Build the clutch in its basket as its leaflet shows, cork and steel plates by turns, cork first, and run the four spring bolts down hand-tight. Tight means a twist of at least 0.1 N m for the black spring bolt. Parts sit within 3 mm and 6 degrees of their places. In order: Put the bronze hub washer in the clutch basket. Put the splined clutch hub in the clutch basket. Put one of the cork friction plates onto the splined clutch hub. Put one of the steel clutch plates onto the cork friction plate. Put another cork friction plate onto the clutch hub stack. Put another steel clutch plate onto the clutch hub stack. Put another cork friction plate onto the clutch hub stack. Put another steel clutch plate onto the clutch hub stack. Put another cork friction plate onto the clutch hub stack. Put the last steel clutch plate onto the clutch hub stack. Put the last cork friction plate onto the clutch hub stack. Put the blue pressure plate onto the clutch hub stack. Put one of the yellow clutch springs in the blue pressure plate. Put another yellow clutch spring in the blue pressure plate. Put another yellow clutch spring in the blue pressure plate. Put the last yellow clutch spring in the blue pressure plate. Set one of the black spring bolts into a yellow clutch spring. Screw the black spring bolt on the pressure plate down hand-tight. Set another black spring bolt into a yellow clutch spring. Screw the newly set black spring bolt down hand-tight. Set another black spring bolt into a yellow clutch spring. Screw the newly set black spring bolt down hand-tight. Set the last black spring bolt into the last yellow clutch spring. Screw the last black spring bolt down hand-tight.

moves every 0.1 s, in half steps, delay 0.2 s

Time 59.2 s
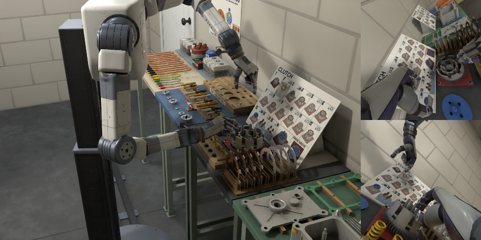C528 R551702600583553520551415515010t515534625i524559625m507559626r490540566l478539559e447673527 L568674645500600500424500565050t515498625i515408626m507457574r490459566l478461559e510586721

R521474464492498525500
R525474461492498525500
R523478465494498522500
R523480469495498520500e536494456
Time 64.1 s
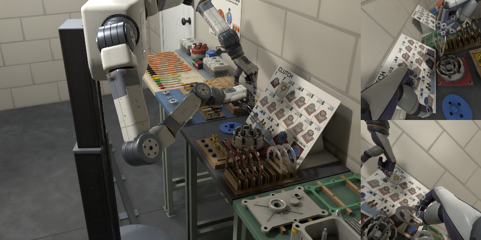C528 R562670593563575522571434524000t514541624i524553626m506553626r490543556l478542551e470664508 L568674645500600500424500565050t515498625i515408626m507457574r490459566l478461559e510586721

R488522521511500469500e395532598
R489526514508500475500e415522589
R490528513505500480500e449510558
R493528512504500481500e497502510
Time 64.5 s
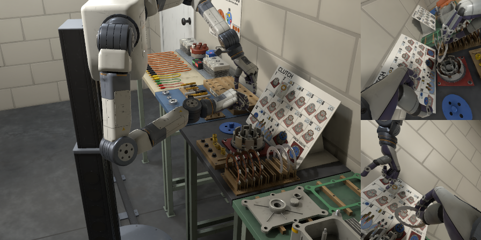C528 R559673598578556527554417517000t514541624i524553626m506553626r489543556l478542551e449672524 L568674645500600500424500565050t515498625i515408626m507457574r490459566l478461559e510586721

R496524511507500481500
R497522510507500481500
R498522508507500481500
R495534509506498482500
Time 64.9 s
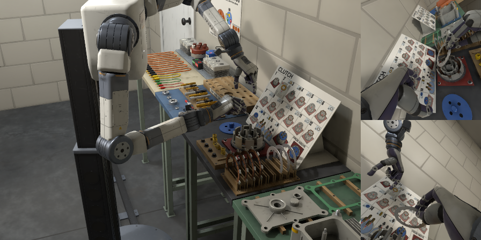C528 R558678601584545528543411515000t514541624i524553626m506553626r489543556l478542551e445673528 L568674645501600500424500565050t515498625i515408626m507457574r490459566l478461559e510586722

R495546509505498484500
R496538507
hold
hold
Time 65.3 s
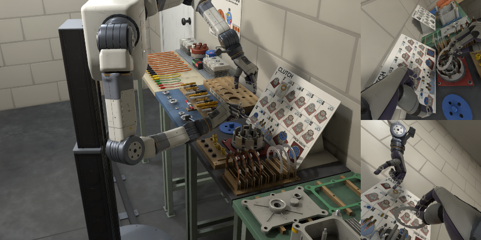C528 R557685603589534531532406512000t514541624i524553626m506553626r489543556l478542551e455672523 L568674645500600500424500565050t515498625i515408626m507457574r490459566l478461559e510586721

hold
hold
R500512500502498501500
R503524499502496501500
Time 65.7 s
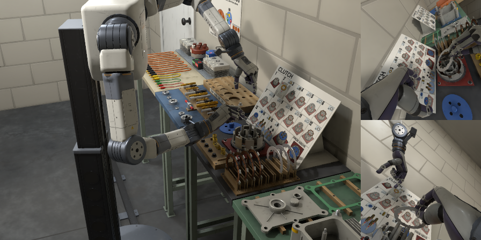C528 R557686603589534531532406511000t514541624i524553626m506553626r489543556l478542551e456672523 L568674645500600500424500565050t515498625i515408626m507457574r490459566l478461559e510586721

R504534498502494501500
R502538497500494500500
R498536496
R492530498
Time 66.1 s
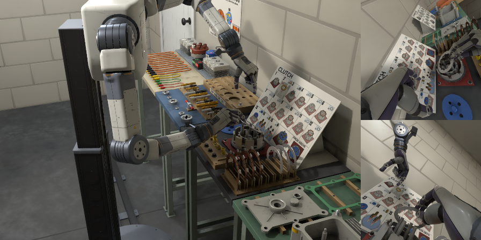C528 R557691603588534534532406511000t514541624i524553626m506553626r489543556l478542551e458672522 L568674645500600500424500565050t515498625i515408626m507457574r490459566l478461559e510586721

R489526498501500503500
R489526498499500506500
R494524499498500508500
R498522499498500508500
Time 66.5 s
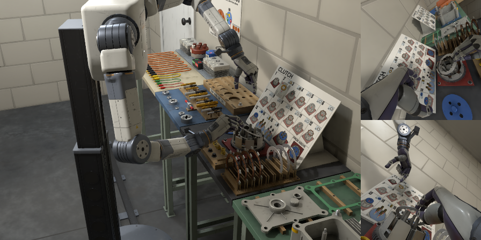C528 R556697602587535534533406512000t514541624i524553626m506553626r489543556l478542551e460671522 L568674645500600500424500565050t515498625i515408626m507457574r490459566l478461559e510586721

R503518499496500507500
R504512500497500505500
hold
hold
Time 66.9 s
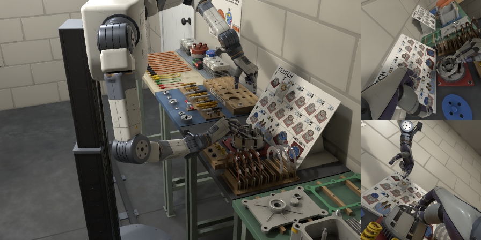C528 R556701602585540534537408514000t514541624i524553626m506553626r489543556l478542551e460672523 L568674645500600500424500565050t515498625i515408626m507457574r490459566l478461559e510586721

R502502501
hold
Ri498492497
Rt500507497i499496498m500496498
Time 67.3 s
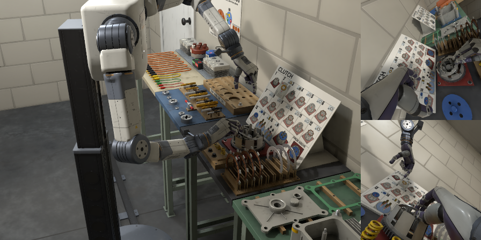C528 R556702602585540534538409514000t514541624i524553626m506553625r489543556l478542551e460672523 L568674645501600500424500565050t515498625i515408626m507457574r490459566l478461559e510586721

R502502501502500501500t500501500i501500500m500499500
R500502500t500498500i500503500m500502500e492502505
R497500498500500500500t500496500i500505500m500505500
R487496495t500495500i500507500m500507500r500499502l500499501
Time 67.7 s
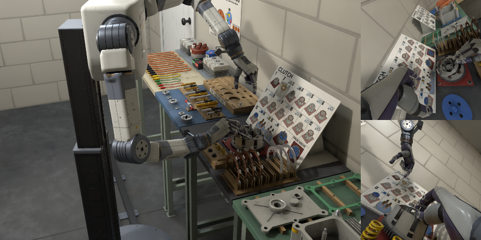C528 R556702602585541534538409513000t514539625i524553625m506553626r489543556l478542551e460672523 L568674645501600500424500565050t515498625i515408626m507457574r490459566l478461559e510586721

R474486489t501495499i500504500r501497503l501498505
R473474479500500504500t501498500m500502500r500498506l500499503
R484460467499498513500r500499504l501498505
R503454455498496527500l500500503
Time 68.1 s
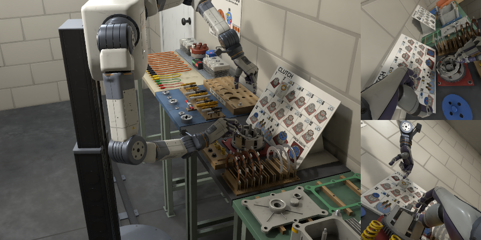C528 R552700601585541534539409514011t515534624i524560625m506560626r490541558l478541554e457672522 L568674645500600500424500565050t515498625i515408626m507457574r490459566l478461559e510586721

R516458442495494539500r500500502
R519468441497494540500r500500502l500500502e439494494
R515474451498494531500e458496500
R512480465501494522500r500500502e498488476
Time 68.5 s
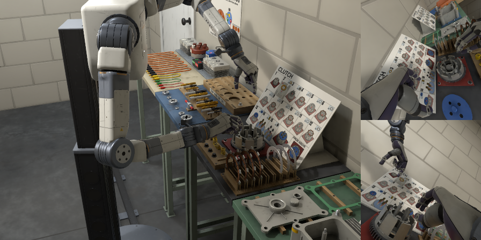C528 R553693591574558535556419517010t515534625i524560625m506559625r490540562l478540557e448669514 L568674645500600500424500565050t515498625i515408626m507457574r490459566l478461559e510586722

R512482472500494519500r500500502l501500501e540474437
R515486467498496522500r500500502
R520486454497494533500
R523486437498494543500r500500501l500499501
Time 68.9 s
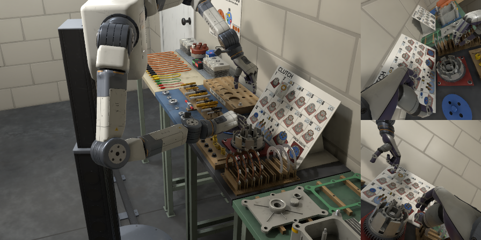C528 R555689584562569538567428519010t515534625i524560625m506559625r490540565l478540559e445666509 L568674645501600500424500565050t515498625i515408626m507457574r490459566l478461559e510586722

R527484428496492549500
R525484427495492551500
R527484428496492549500
R526486429497494547500
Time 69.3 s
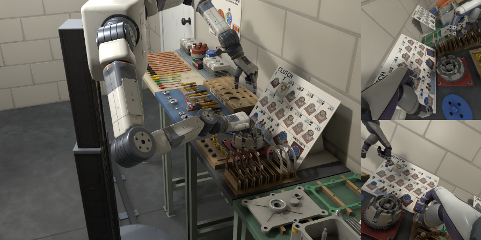C528 R559687572539584538583450524010t515534625i524559625m506559625r490540566l478539560e467648486 L568674645500600500424500565050t515498625i515408626m507457574r490459566l478461559e510586721

R524490435498494543500
R523492442498494538500
R521494445497494536500
R523500442498496534500
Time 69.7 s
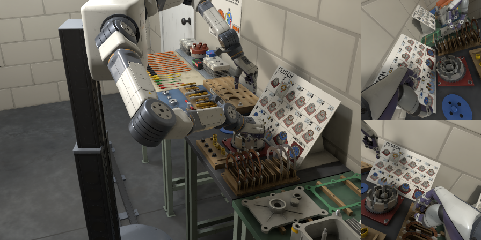C528 R563685558510592537593478529010t515534625i524559625m506559625r490540566l478539560e482623474 L568674645500600500424500565050t515498625i515408626m507457574r490459566l478461559e510586721

R522504439499496530500
R518514450500496519500
R509522468
R505522484
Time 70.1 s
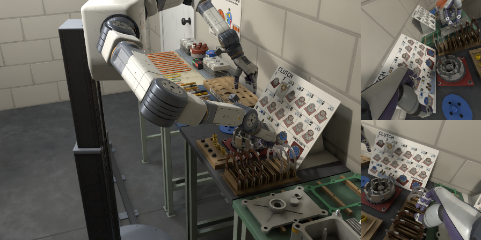C528 R566686547490593536595498532010t515534625i524559625m506559625r490540566l478539560e490608473 L568674645500600500424500565050t515498625i515408626m507457574r490459566l478461559e510586721

R501510494
hold
hold
R498506503499500502500
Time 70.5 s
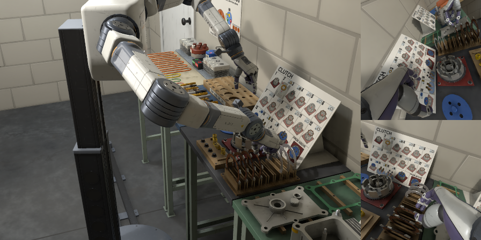C528 R567689544488592536595499533010t515534625i524560625m506559625r490540566l478539560e491608473 L568674645500600500424500565050t515498625i515408626m507457574r490459566l478461559e510586721

R499512506
R497520510
R497524510t500506500i500495500m500495500
R497524510
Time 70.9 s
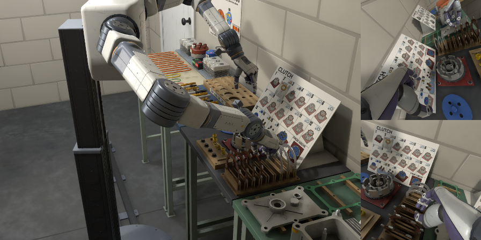C528 R567690544487592536595500533010t515534625i524560625m506559625r490540566l478539560e492609474 L568674645500600500424500565050t515498625i515408626m507457574r490459566l478461559e510586721

R498520508t500506500i500495500m500495500
Rt500506500i500495500m500495500
Rt500505498i500499499m500498499
Rt501510496i499497498m500496497r500500498l501501498
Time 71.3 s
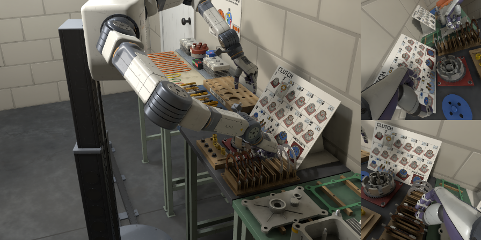C528 R566694546487592536595500533001t515539625i524555626m506555626r490540566l478539560e493611475 L568674645500600500424500565050t515498625i515408626m507457574r490459566l478461559e510586721

Rt501516494i498495497m500494496r500500497
Rt502516494i498493497l501501497
R500490500t501515495r500500497
R500470500m499493497r500500497l501500498
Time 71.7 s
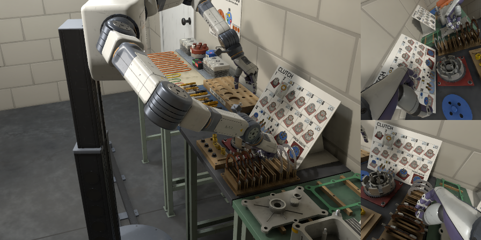C528 R566695546487592536594500533000t515540624i524555625m506554625r490540564l479540558e493611475 L568674645500600500424500565050t515498625i515408626m507457574r490459566l478461559e510586721

R501446503l500500498
R498424508r500500497l500500498
R490416524500502496500
R482418545500504488500m499493496r500501497l500501498
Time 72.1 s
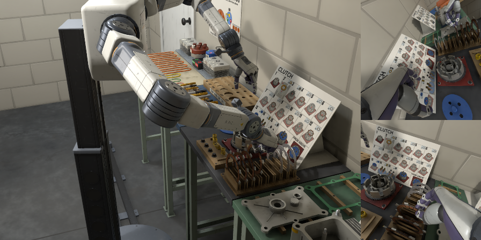C528 R566690546487592536595500533000t515541625i523555625m507554625r490540561l479540556e492609474 L568674645500600500424500565050t515498625i515408626m507457574r490459566l478461559e510586721

R478436561502504478500
R478458564502506469500
R480476560502506462500r500501498l500501498e471560501
R483484567503508455500e468592514
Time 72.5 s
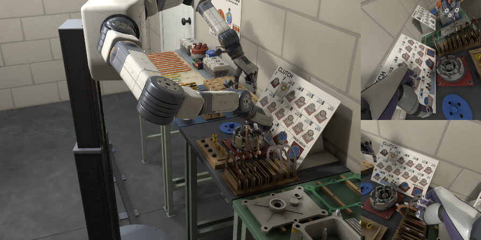C528 R563673555498593536595490530000t515541625i523555625m506554625r490541558l478541553e488606471 L568674645500600500424500565050t515498625i515408626m507457574r490459566l478461559e510586721

R486486575504508451500e472608528
R485490584505510449500r500501499
R485496591505510445500
R486508594504512442500
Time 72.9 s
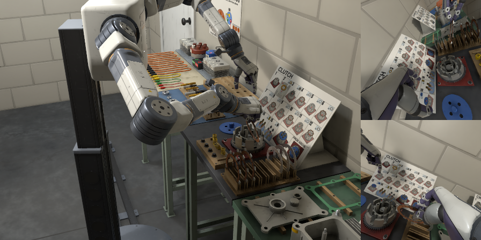C528 R561670569527589537589462525000t515541625i523555625m506554625r490542556l478542551e483621474 L568674645501600500424500565050t515498625i515408626m507457574r490459566l478461559e510586722

R487516592504512442500e457634596
R487526585503512444500e455616599
R485534580502512445500e458596598
R484546570501512447500e466576592
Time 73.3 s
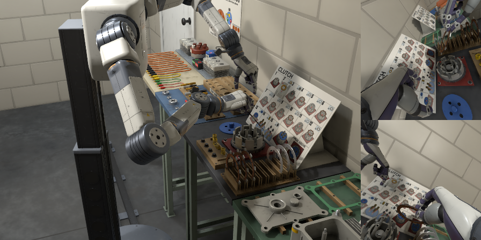C528 R560670587561571536570431517000t515541625i523555625m506554625r490542556l478542551e477647488 L568674645500600500424500565050t515498625i515408626m507457574r490459566l478461559e510586722

R483556560502510445500e481558587
R481560547502506454500
R485562533501502468500
R491548518501502482500
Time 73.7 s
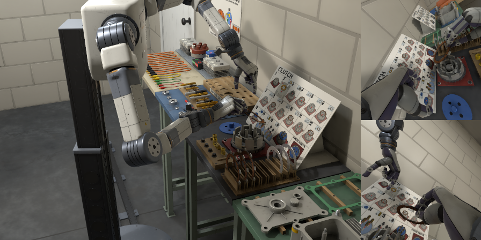C528 R558679599584544531543410512000t515541625i523555625m506554625r490542556l478542551e470663506 L568674645500600500424500565050t515498625i515408626m507457574r490459566l478461559e510586721

R498526508
hold
hold
hold
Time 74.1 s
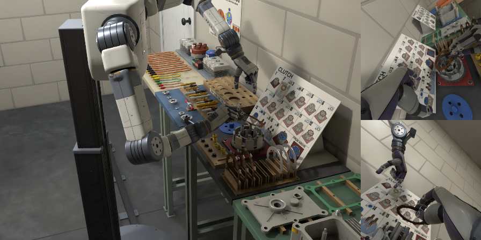C528 R556686603589534530532406510000t515541625i523555625m506554625r490542556l478542551e471667515 L568674645500600500424500565050t515498625i515408626m507457574r490459566l478461559e510586721

R497514498497498501500
R493528496496496500500
R490542497
R490546497496498500500
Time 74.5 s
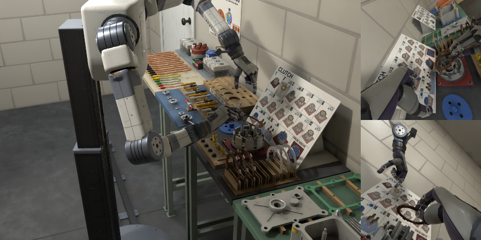C528 R556688603589535531533406512000t515541625i523555625m506554625r490542556l478542551e471667515 L568674645500600500424500565050t515498625i515408626m507457574r490459566l478461559e510586721

R490546497496498507500
R490542497494498515500
R490538497492500521500
R490536497491500523500
